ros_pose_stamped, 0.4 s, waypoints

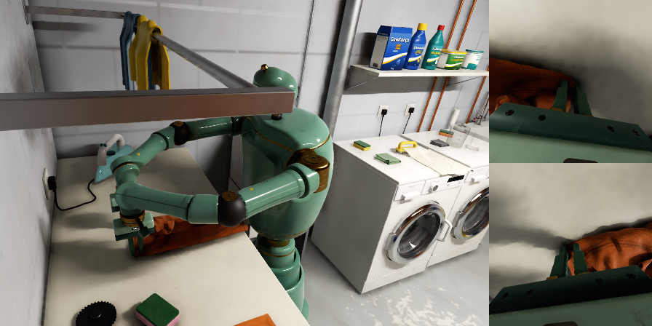R 603 -12 916, -2 6 -100, -100 -1 2, 12. L 605 126 916, -3 -4 -100, 100 0 -3, 13. Base. Camera 686 967 1638, -41 -80 -44, -91 41 9
right_pose: {position: {x: 0.6032, y: -0.0118, z: 0.9161}, orientation: {x: -0.710, y: 0.704, z: 0.031, w: 0.014}}
right_gripper: {position: 0.0121}
left_pose: {position: {x: 0.6052, y: 0.1265, z: 0.9162}, orientation: {x: 0.706, y: 0.708, z: -0.024, w: 0.001}}
left_gripper: {position: 0.0128}
base: {forward: 0.0000, left: 0.0000, turn_left: 0.000}

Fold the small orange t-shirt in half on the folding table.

right_pose: {position: {x: 0.5976, y: -0.0120, z: 0.9128}, orientation: {x: -0.710, y: 0.704, z: 0.027, w: 0.013}}
right_gripper: {position: 0.0071}
left_pose: {position: {x: 0.6008, y: 0.1262, z: 0.9141}, orientation: {x: 0.706, y: 0.708, z: -0.022, w: 0.001}}
left_gripper: {position: 0.0078}
base: {forward: 0.0002, left: 0.0000, turn_left: 0.000}
